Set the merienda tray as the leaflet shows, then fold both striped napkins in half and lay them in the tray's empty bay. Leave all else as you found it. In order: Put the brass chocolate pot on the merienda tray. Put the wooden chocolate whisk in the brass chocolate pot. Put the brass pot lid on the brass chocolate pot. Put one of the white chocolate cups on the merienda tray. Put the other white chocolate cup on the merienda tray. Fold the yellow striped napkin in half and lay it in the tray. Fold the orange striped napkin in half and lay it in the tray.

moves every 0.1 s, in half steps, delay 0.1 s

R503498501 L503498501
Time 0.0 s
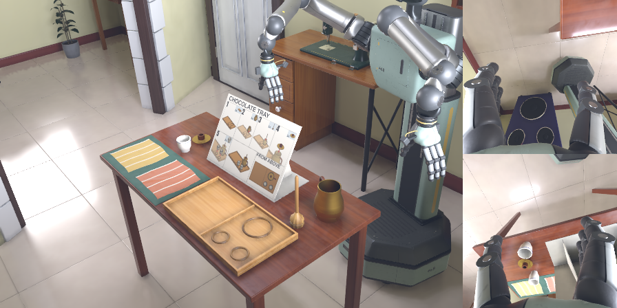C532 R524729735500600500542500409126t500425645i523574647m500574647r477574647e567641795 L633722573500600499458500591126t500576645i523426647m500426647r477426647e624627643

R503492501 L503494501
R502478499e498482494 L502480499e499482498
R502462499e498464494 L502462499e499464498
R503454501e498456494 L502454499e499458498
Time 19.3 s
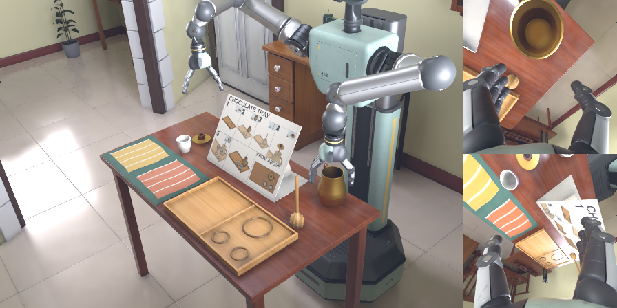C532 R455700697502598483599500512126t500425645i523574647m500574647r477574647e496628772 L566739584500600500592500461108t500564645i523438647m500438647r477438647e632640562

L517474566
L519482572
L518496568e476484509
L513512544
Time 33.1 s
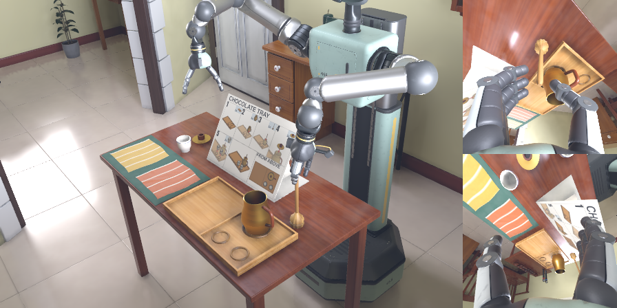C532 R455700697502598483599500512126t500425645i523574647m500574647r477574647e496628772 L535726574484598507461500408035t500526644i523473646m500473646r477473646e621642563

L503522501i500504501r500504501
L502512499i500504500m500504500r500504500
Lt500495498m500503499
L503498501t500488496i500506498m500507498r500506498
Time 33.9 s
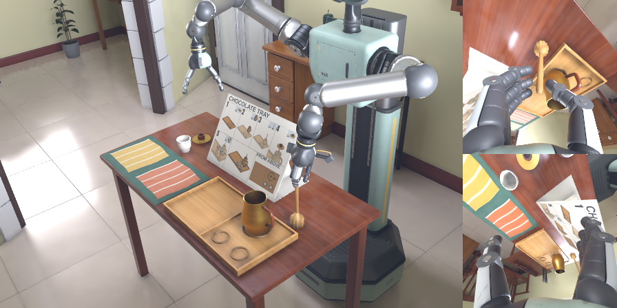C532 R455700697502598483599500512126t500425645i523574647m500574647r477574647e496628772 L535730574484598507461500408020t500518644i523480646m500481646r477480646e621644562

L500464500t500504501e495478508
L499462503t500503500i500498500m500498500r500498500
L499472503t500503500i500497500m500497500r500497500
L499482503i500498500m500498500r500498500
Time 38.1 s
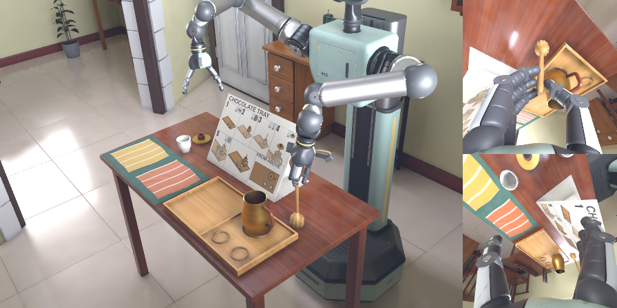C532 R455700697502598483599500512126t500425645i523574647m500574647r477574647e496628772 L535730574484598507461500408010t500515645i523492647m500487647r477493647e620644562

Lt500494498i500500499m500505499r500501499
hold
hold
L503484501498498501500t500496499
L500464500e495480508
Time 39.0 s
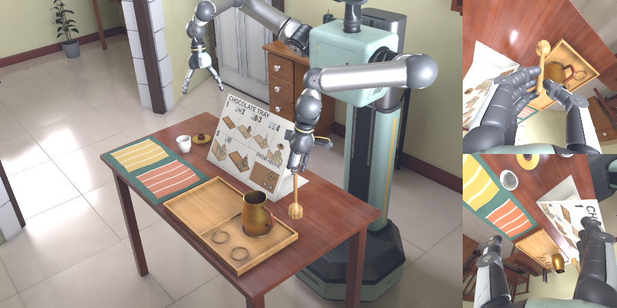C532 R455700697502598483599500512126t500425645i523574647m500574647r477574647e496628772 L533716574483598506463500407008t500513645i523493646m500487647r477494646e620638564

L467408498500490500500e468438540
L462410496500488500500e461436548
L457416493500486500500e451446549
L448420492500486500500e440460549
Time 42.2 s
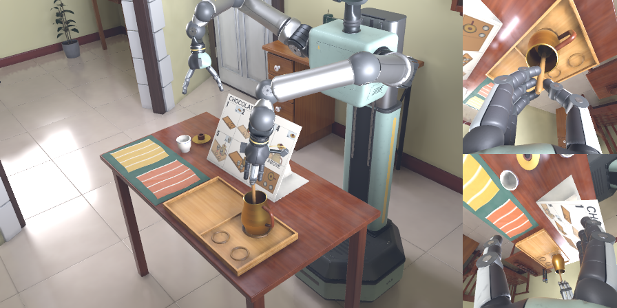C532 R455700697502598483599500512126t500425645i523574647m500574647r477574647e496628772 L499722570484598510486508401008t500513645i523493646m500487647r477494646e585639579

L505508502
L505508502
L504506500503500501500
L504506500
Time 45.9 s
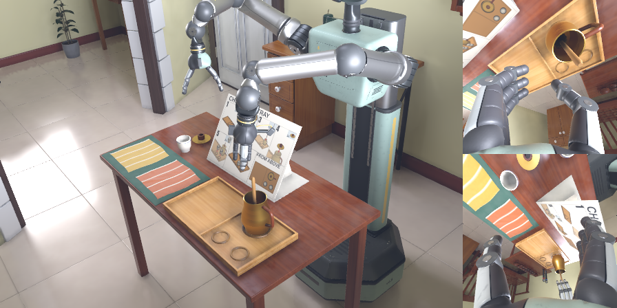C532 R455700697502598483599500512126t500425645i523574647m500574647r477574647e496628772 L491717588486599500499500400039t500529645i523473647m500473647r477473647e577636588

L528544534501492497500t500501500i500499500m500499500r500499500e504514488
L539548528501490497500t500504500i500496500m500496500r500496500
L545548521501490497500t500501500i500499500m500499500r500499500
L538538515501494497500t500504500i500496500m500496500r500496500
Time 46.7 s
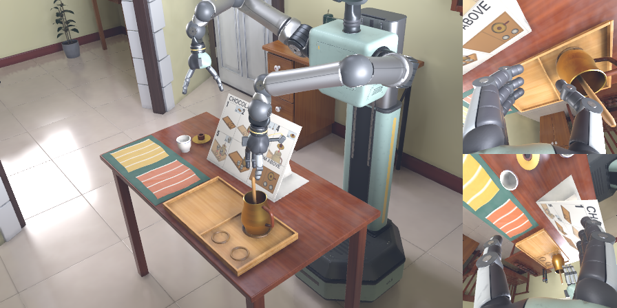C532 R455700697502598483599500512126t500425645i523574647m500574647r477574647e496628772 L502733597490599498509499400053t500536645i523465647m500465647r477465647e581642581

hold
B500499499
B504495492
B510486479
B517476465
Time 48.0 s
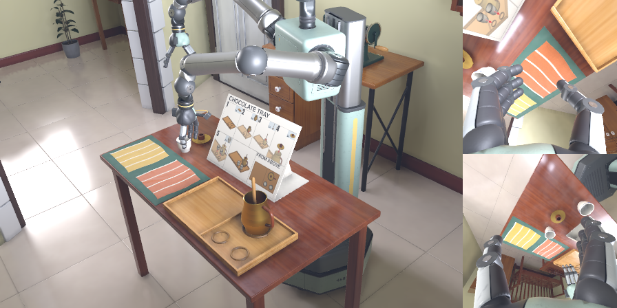C532 R425701773496598483597500476126t500425645i523574647m500574647r477574647e491628828 L434733663490600502473499404057t500538645i523464647m500464647r477464647e502642619

B518473461
B512483473
B505493488
hold
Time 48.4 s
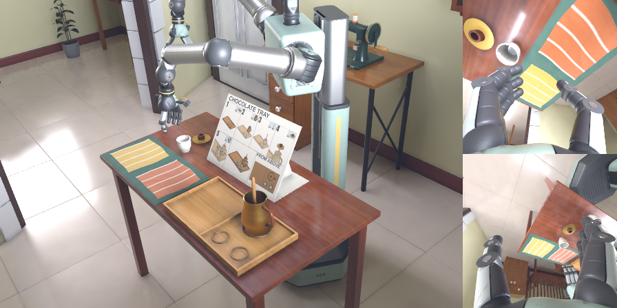C532 R422701800494598483593500464126t500425645i523574647m500574647r477574647e494628848 L418733690491600503461499408057t500538645i523464647m500464647r477464647e479642639

hold
hold
hold
hold
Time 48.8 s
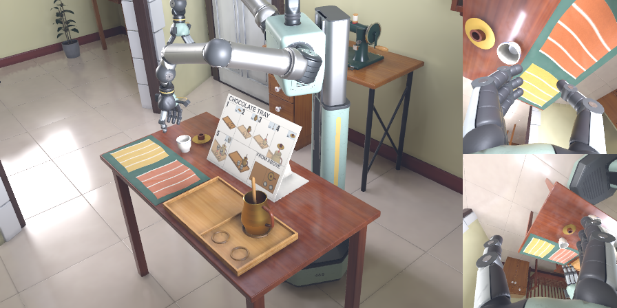C532 R423700800493598484593501464126t500425645i523574647m500574647r477574647e494628848 L417733690490599504461500408057t500538645i523464647m500464647r477464647e478642640

hold
hold
hold
hold
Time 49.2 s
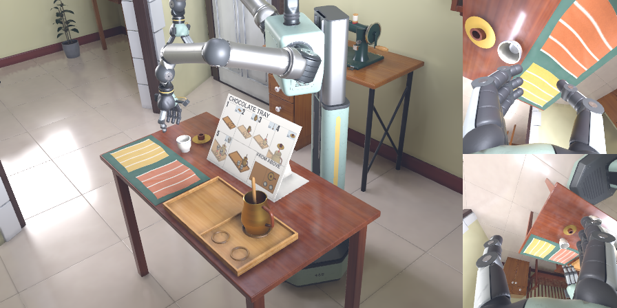C532 R422700802494598484593500463126t500425645i523574647m500574647r477574647e494628848 L417733692490599503461499408057t500538645i523464647m500464647r477464647e478642640

L511506511500498500500
L522516528499494498500
L534526543499490496500
L543534556500488496500
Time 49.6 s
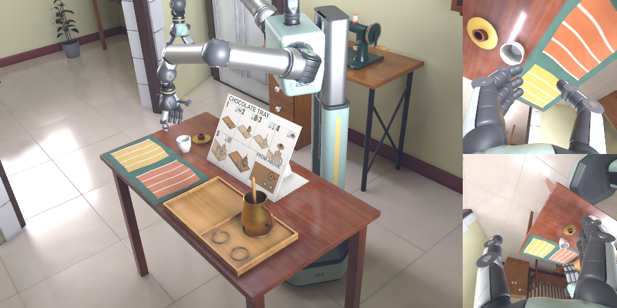C532 R422700801493598484593500464126t500425645i523574647m500574647r477574647e494628848 L418734693491600503462499408057t500538645i523464647m500464647r477464647e477643641

L549538565500486496500
L551540566498484494500
L552540568498484494500
L552544568500484494500
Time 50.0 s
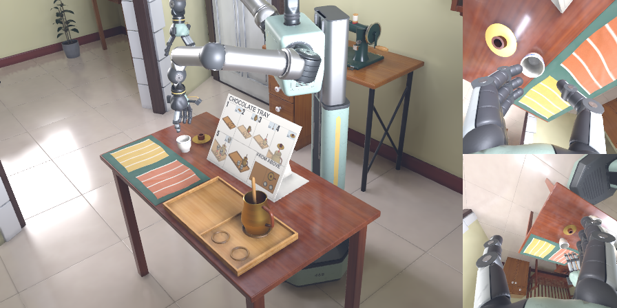C532 R423700801493598484593500464126t500425645i523574647m500574647r477574647e494628848 L428742706494600502471500404057t500538645i523464647m500464647r477464647e473648648

L551546566500482494500e483532550
L548548563500480494500e484534553
L543550554500486496500
L537552546
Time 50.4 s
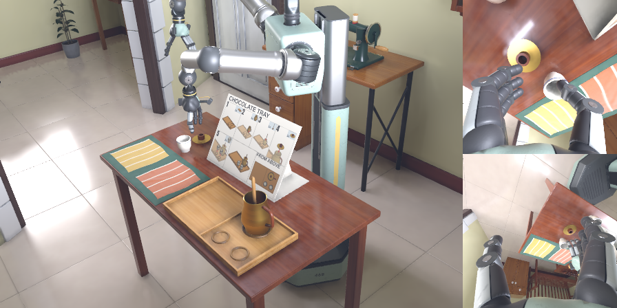C532 R422700801493598484593500464126t500425645i523574647m500574647r477574647e494628848 L440754722499600500486500401057t500538645i523464647m500464647r477464647e470655659

L523544525
L511534511500500500500
L504516500
hold
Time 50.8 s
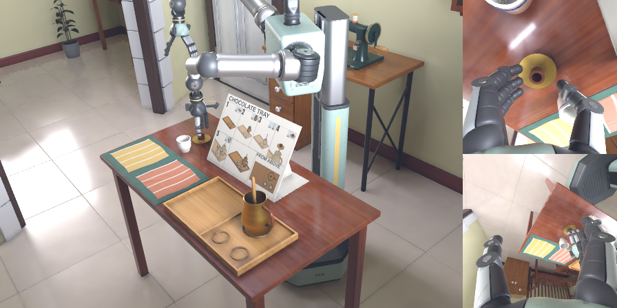C532 R422700801493598484593500464126t500425645i523574647m500574647r477574647e494628848 L445764729500600500489500401057t500538645i523464647m500464647r477464647e468663664

hold
L502498499
hold
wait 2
L502498499
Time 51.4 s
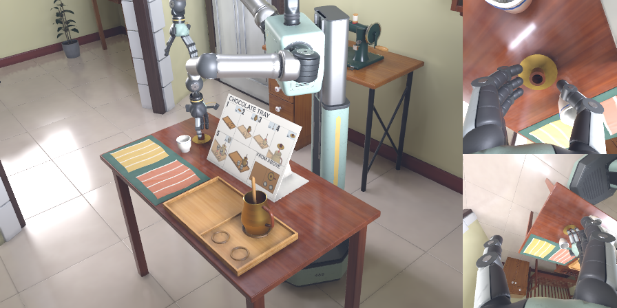C532 R422700801493598484593500464126t500425645i523574647m500574647r477574647e494628848 L445764729500600500489500401057t500538645i523464647m500464647r477464647e468663664

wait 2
L501508502
L500518504t500498500i500502500m500502500r500502500
L500520504t500497500
L501516502t500499500
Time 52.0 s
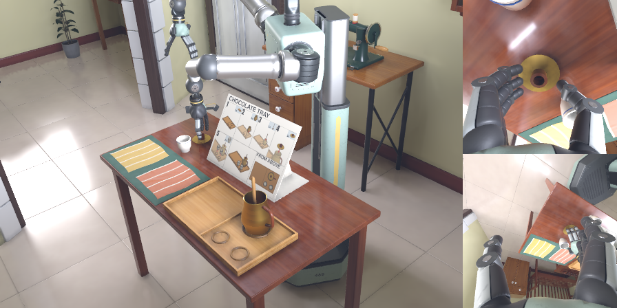C532 R422700801493598484593500464126t500425645i523574647m500574647r477574647e494628848 L445767730500600500489500401056t500538645i523464647m500464647r477464647e468665666

L502514499t500496500i500503500m500503500r500503500
L504514499r500502499
Lt500499500i500501500
L502500499t500498500i500501500r500502500
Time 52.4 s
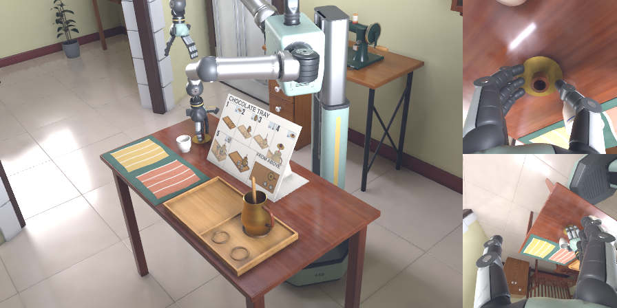C532 R422700801493598484593500464126t500425645i523574647m500574647r477574647e494628848 L445770731500600500489500401050t500535645i523467647m500467647r477467647e468667667

Lt500499500i500501500
hold
Lt500498500i500502500m500502500r500501500
Lt500495500i500505500m500506500r500505500
Lt500492500i500508500m500509500r500508500
Lt500489500i500511500m500511500r500510500
Lt500489500i500507500m500506500r500505500
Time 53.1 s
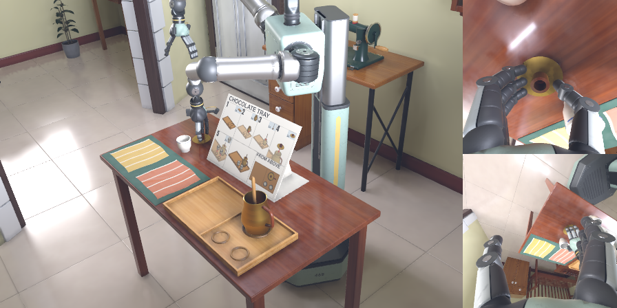C532 R422700801493598484593500464126t500425645i523574647m500574647r477574647e494628848 L445770731500600500489500401040t500530645i523471647m500472647r477472647e468667667

Lt500494500i500506500m500506500r500505500
Lt500499499i500501499m500502499r500501499
Lt500489496i500506498m500509497r500506498
Lt500478490i500511496m500514495r500511496
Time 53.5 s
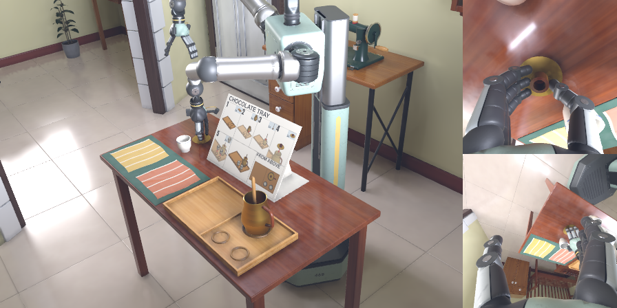C532 R422700801493598484593500464126t500425645i523574647m500574647r477574647e494628848 L445770731500600500489500401029t500523646i523479647m500477648r477479647e468667667

Lt500472487i500513496m500518494r500513496
Lt500476489
Lt500480491i500506498m500525492r500506498
Lt500485494i500502500m500522494r500503500
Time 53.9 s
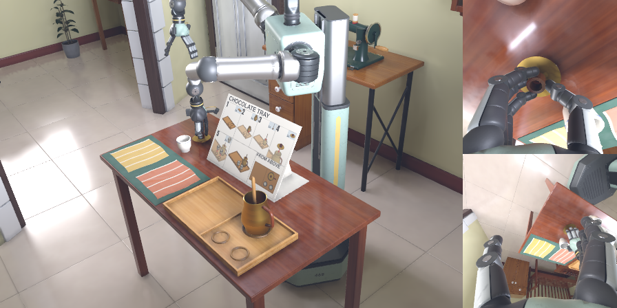C532 R423700801493598484593500464126t500425645i523574647m500574647r477574647e494628848 L445770731500600500489500401025t500515642i523491643m500473648r477490643e468667667

Lt500488496i500499501m500520495r500500501
Lt500491497i500496502m500519495r500497502
L502498499t500494498i500495502m500517496r500495502
L502482499t500496499i500494502m500515497r500494502
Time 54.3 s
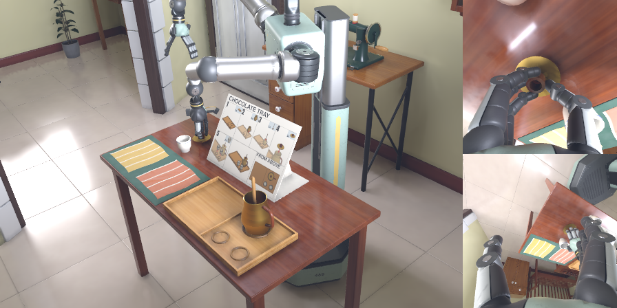C532 R422700801493598484593500464126t500425645i523574647m500574647r477574647e494628848 L445770731500600500489500401026t500516643i523492643m500473648r477491643e468667666

L501458497t500498500i500495502m500514497r500494502
L502430493t500499500i500496501m500512497e505450492
L502412484
L498402467t500498499i500498500r500498500e516426468
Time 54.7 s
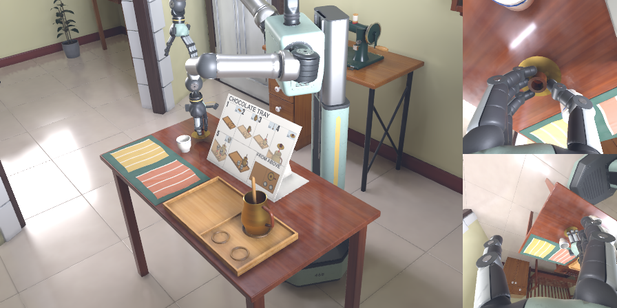C532 R422700802493598484593500464126t500425645i523574647m500574647r477574647e494628848 L445764731500600500489500401027t500519645i523486645m500475648r477485645e468661665

L497410448e522422457
L494422429t500495498m500512497e525438443
L494438414t500492498i500501500m500512497r500502500e526460430
L493454404t500488496i500503499m500513496r500503499e529470424
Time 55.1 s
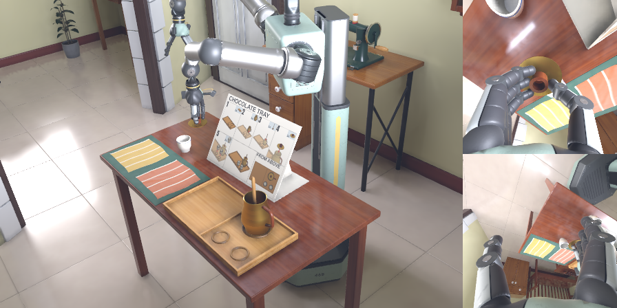C532 R423700802493598484593500464126t500425645i523574647m500574647r477574647e494628848 L444745722499600500489500401027t500522645i523484645m500477647r477483646e473646655

L491466400m500513496r500504499
L492472398i500503499m500514496
L492476398500500500500t500490497i500501500m500512497r500501500e537476436
L492478396t500492497e544466442
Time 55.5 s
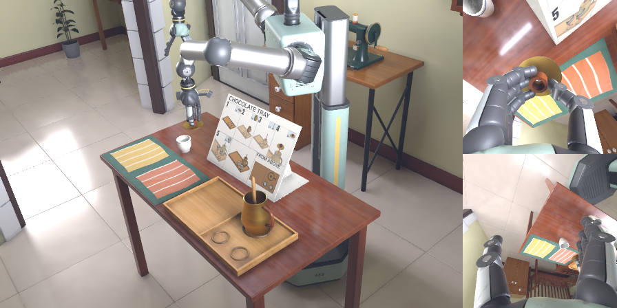C532 R422700801493598484593500464126t500425645i523574647m500574647r477574647e494628848 L441735698500600500489500401026t500520645i523487645m500477648r477487645e480641638

L492478398t500493498i500499501m500512497r500499501e542476447
L493478400t500495499i500498501m500511497r500498501e538488449
L493478404t500496499e536494454
L496484424t500497499i500498500m500510497r500498500e526496468
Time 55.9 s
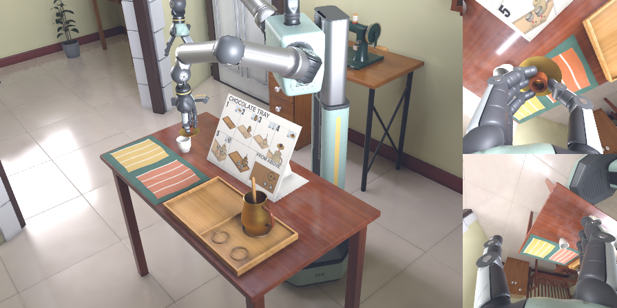C532 R423700801493598484593500464126t500425645i523574647m500574647r477574647e494628848 L438730675500600500489500401026t500520645i523486645m500476648r477486646e489635624

L497488449t500497499r500498500
L499494475t500497499i500498500m500509497r500498500
Lt500495498i500499500m500511497r500499500
Lt500492498i500501500m500512497r500501500
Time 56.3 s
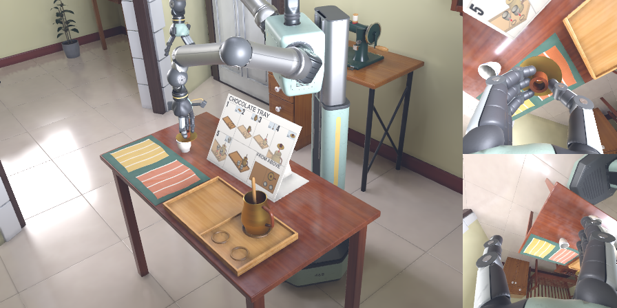C532 R423700801493598484593500464126t500425645i523574647m500574647r477574647e494628848 L437728663500600500489500401027t500522645i523484645m500477647r477484646e494635619

Lt500489496i500503499m500513496r500503499
Lt500488496 B500500501
Lt500489496 B500502508
L504498499t500491497i500501500 B501507521
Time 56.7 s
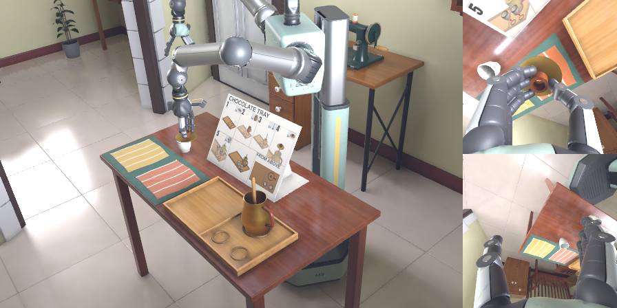C532 R422700801493598484593500464126t500425645i523574647m500574647r477574647e494628848 L437728663500600500489500401026t500521645i523486645m500477647r477486645e494635619

Lm500512496 B502512536
Lm500513496 B502516550
B501519559
Lt500492498i500499500 B501521566
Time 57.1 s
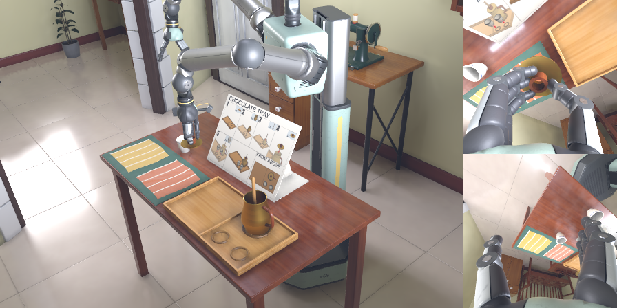C532 R417700786495598483596500471126t500425645i523574647m500574647r477574647e482628836 L443727650500600499497499400026t500520645i523487645m500477647r477486645e506635607

B502522569
Lt500493498r500499500 B502521568
Lm500512497 B501520564
Lm500511497 B501517556
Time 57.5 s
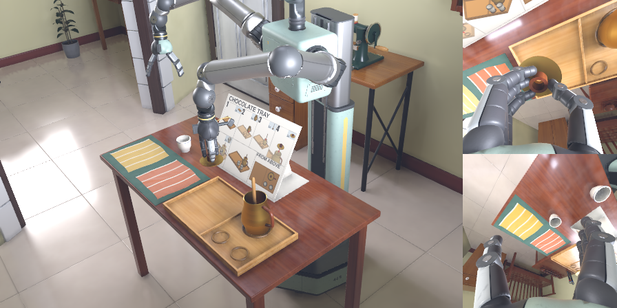C532 R410700740499598483600500494126t500425645i523574647m500574647r477574647e464628807 L466728614500600500520500402026t500521645i523486645m500477647r477486645e534635589

Lt500494498m500512497 B502514546
Lm500513496 B501510533
L500496504500500500500 B501506518
Lt500493498i500500501
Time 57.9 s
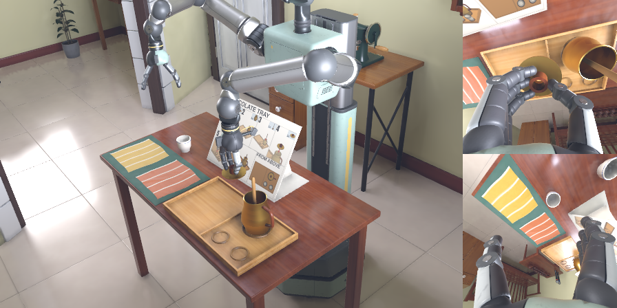C532 R411700713501599483600500507126t500425645i523574647m500574647r477574647e454628786 L483728596500600500533500406026t500521645i523486645m500477648r477485645e555635580

hold
Lt500492497
hold
L504500499t500493498m500511497
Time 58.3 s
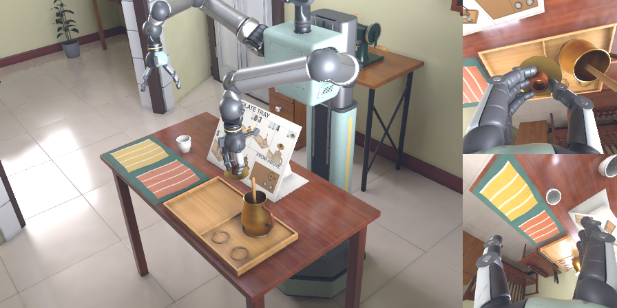C532 R410700710502598482600500509126t500425645i523574647m500574647r477574647e454628784 L485727594500600500535500406026t500521645i523486646m500477647r477485645e557635579

hold
Lm500512497
hold
Li500499500
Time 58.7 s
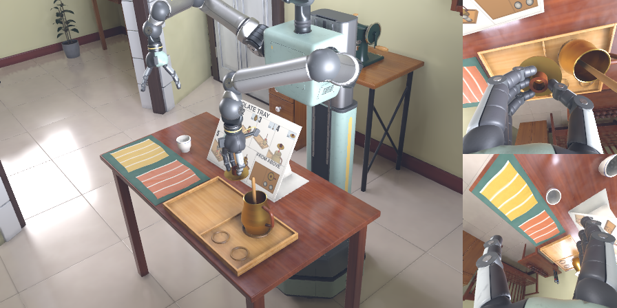C532 R411700710501598483600500509126t500425645i523574647m500574647r477574647e454628784 L486728594500600500535500406026t500521645i523486646m500477647r477485645e557635579

Lt500494499m500511497r500499501
L502490499m500510497
L504478499m500511497
L506460493t500495498m500510497
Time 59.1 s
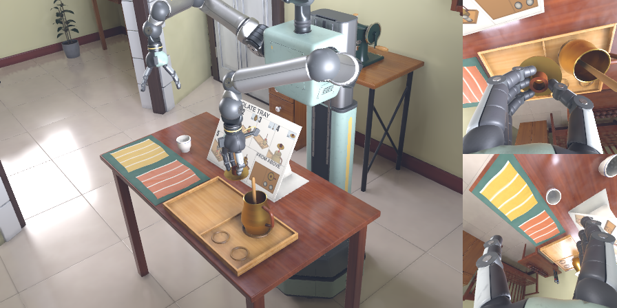C532 R410700710501598482600500509126t500425645i523574647m500574647r477574647e454628784 L486728594500600500535500406027t500521645i523485646m500477648r477485645e557634579

L511442485t500496498i500499500m500509497r500499500e516472509
L520434469t500497499i500498500m500508498e525454516
L529434452e534456515
L535442441t500493498i500501500m500510497r500501500e536474505
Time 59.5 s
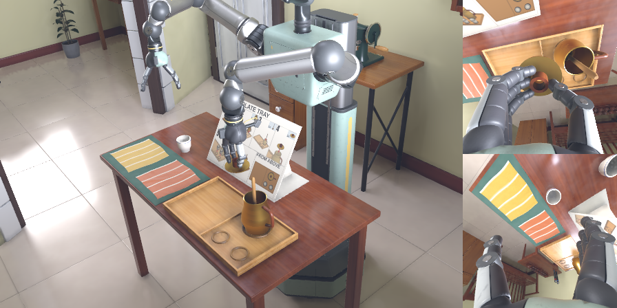C532 R410700710502598483600500509126t500425645i523574647m500574647r477574647e454628784 L487718591500600500535500406027t500522645i523484646m500477647r477484646e561628581

L540456433500502500500t500490497m500511497r500502500e536486499
L541474430i500503500e530494495
L540492433e525504492
L532508449t500493498i500501500m500510498e516508492
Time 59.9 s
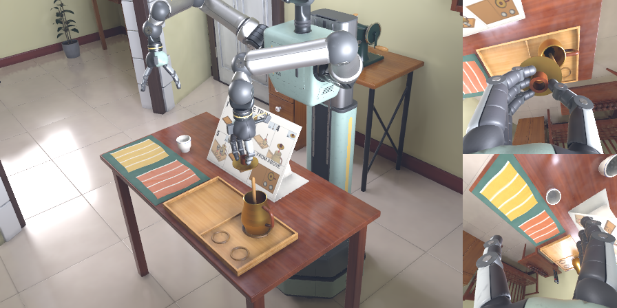C532 R411700710501598482600500509126t500425645i523574647m500574647r477574647e453628784 L495706576500600500534500406026t500521645i523485646m500477648r477485646e570624581

L517518472t500495498i500499500m500509497r500499500
L507516491t500496499i500498500m500509498r500498500
Lt500497499i500497500m500508498
Lt500497499r500498500
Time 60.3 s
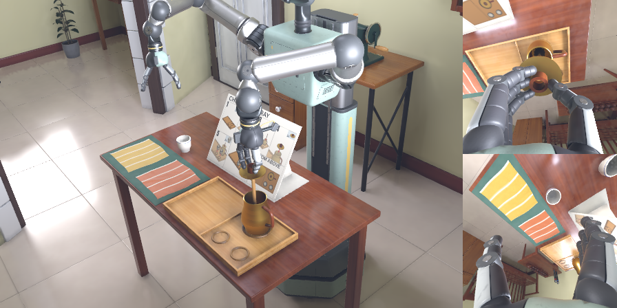C532 R411700710501598483600500509126t500425645i523574647m500574647r477574647e454628784 L499709568500600500534500406027t500521645i523485646m500477648r477485646e573626579

L503498501r500499500
Lt500494498i500501500m500510497r500501500
L501504504t500491497i500502499m500511496r500502499
L501512508503500501500t500490497i500503500m500512497
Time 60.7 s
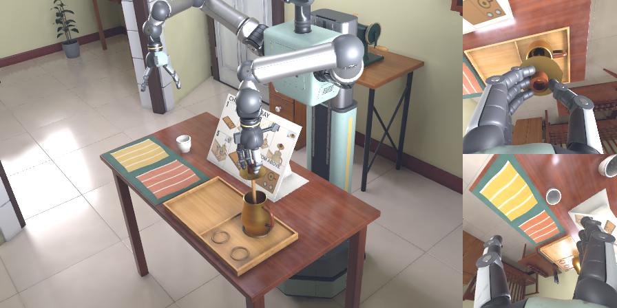C532 R411700710501598483600500509126t500425645i523574647m500574647r477574647e454628784 L499710568500600500534500406027t500522645i523484646m500477648r477484646e573626579

L501520508503500503500r500502500
L500522504i500502500m500512497
L503522501t500492497i500500499m500511496
L503524501t500495498i500499500m500510497r500499500
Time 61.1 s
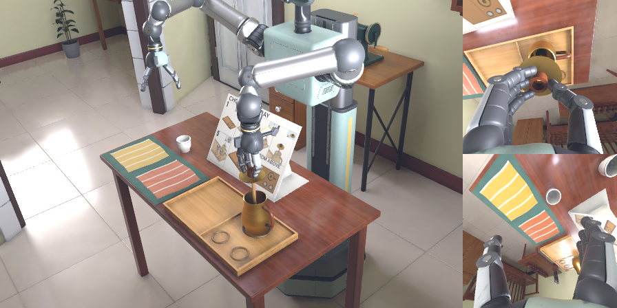C532 R411700710501598483600500509126t500425645i523574647m500574647r477574647e454628784 L499714569499600501534502406026t500521645i523486646m500477648r477485646e573628578

L504532500t500496499i500498500m500509497r500498500
L506544500t500497499i500498501
L506552498t500496499m500511497r500499500
L506554498500500500500t500493498i500501500m500512497r500501500
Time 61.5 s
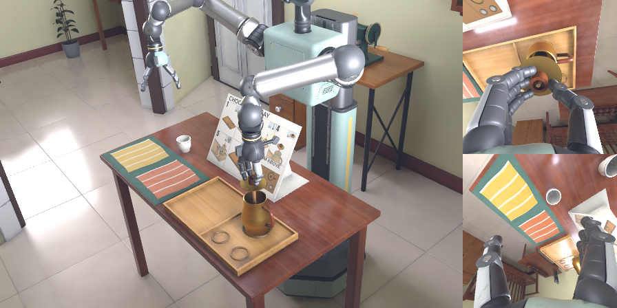C532 R411700710501598482600500509126t500425645i523574647m500574647r477574647e454628784 L499721569499600501534502406027t500521645i523485645m500477648r477484646e573632576

L506544500t500492498
L504532500
L504522500m500510497
L503518501t500494498i500499500e495518493
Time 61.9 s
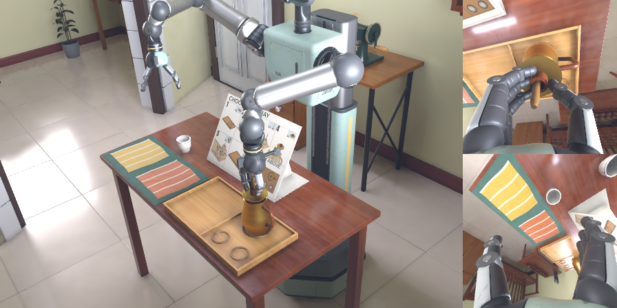C532 R410700710501598483600500509126t500425645i523574647m500574647r477574647e454628784 L500732569499600502534502406026t500521645i523485646m500477648r477485646e572637573

L503516501t500495498m500509497r500499500e491522493
L502514499t500496499
L503510501t500496499
L503504501t500494498m500510497
